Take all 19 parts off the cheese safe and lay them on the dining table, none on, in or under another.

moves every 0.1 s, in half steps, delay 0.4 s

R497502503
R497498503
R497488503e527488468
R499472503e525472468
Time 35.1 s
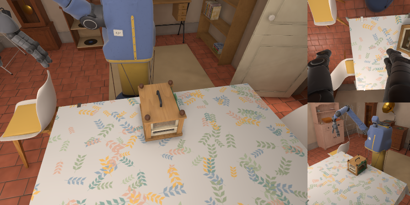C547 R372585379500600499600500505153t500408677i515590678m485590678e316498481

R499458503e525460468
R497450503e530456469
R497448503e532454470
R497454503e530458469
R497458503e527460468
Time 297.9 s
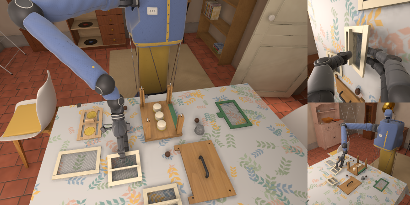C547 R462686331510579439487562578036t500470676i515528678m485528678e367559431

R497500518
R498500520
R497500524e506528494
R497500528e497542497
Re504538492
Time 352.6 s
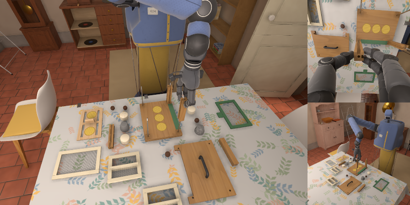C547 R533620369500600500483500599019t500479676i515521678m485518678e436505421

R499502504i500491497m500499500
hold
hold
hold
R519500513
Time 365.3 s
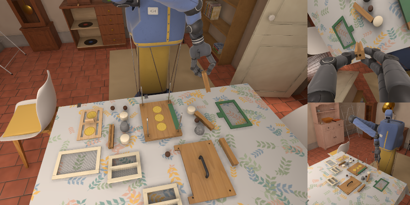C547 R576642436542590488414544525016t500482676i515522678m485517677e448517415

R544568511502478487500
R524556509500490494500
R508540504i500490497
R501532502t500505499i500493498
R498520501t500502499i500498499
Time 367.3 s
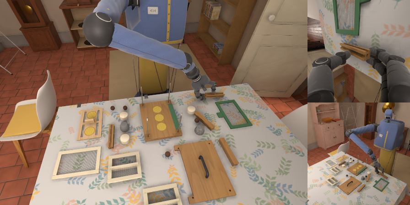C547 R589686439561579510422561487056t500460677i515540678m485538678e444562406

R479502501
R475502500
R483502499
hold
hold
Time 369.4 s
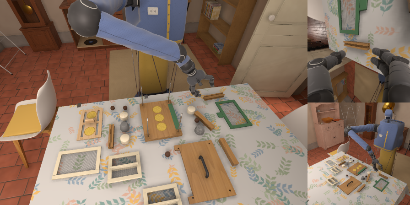C547 R581669438559580509421560487084t500446677i515552679m485552678e437544408

R491402530493500542500
R487402532493500542500
R488402534495500542500e589400565
R486404534496500537500e579412566
R486412534496500533500
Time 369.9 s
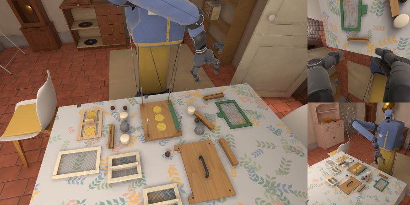C547 R578640444530595504406530484090t500443677i515556678m485555678e457507420

R487432530497500522500
R489452523
R491476511
hold
R499500504501500502500
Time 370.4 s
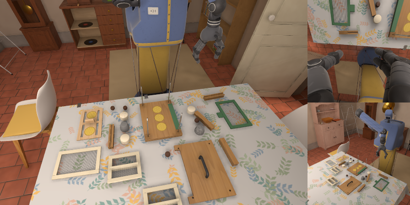C547 R574617451502600500401502484090t500443677i515556678m485555678e472482438

hold
hold
hold
hold
hold
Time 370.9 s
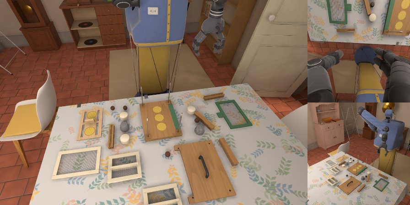C547 R573614453500600500401500484090t500443677i515556678m485555678e473480440

R499502503
hold
hold
hold
hold
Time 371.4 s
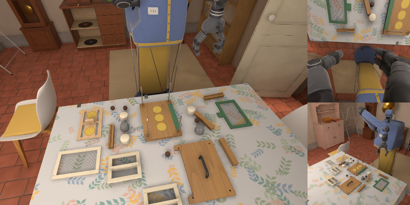C547 R573614453500600500401500484090t500443677i515556678m485555678e473480440

hold
hold
hold
hold
hold
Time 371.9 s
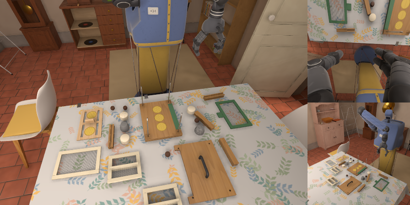C547 R573614453500600500401500484090t500443677i515556678m485555678e473480440

done
